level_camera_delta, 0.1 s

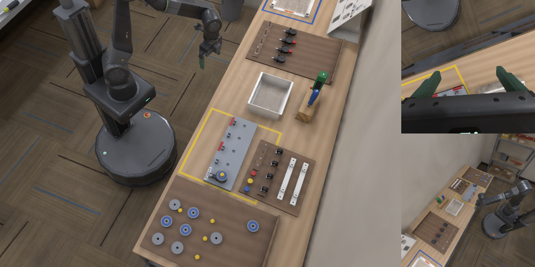R 49 1154 1086, 0 100 0, 64 0 77, 110. Base. Camera 2189, 0 86 50, 100 0 0

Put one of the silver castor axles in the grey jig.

R500500500 B500560501
